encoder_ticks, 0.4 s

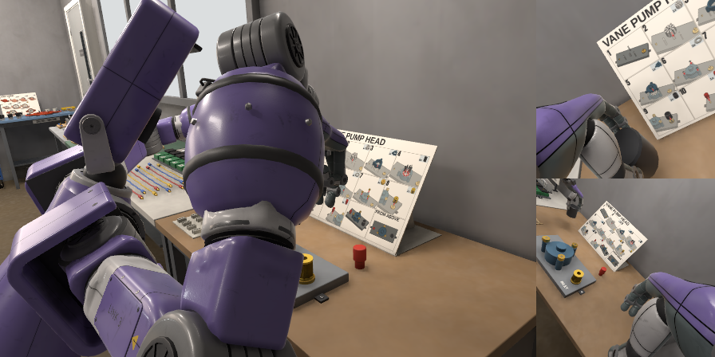R joints 143 86 -54 123 -66 100 -159, 332 -300 322, 0 0 -100, 91 42 0, 52, tips 15 13 124, 23 80 125, 6 81 125, -10 40 66. L joints 137 59 -98 80 76 -66 36, 642 381 159, 1 0 -100, -98 -21 -1, 49, tips 15 -13 124, 24 -77 125, 7 -77 125, -10 -41 58. Torso joints 358. Base. Camera 56 -718 517, 43 85 -30, 88 -47 -7
3671,3030,1437,3446,1296,3187,238,52,15,13,124,23,80,125,6,81,125,-10,40,66,3606,2720,935,2953,2911,1302,2457,49,15,-13,124,24,-77,125,7,-77,125,-10,-41,58,358,0,0,2048

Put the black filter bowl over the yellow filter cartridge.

3671,3031,1437,3447,1297,3186,238,53,15,12,124,23,80,125,6,81,125,-10,41,65,3645,2705,934,3158,2870,1220,2640,35,17,-43,118,23,-62,123,6,-61,121,-10,-41,57,358,0,0,2048
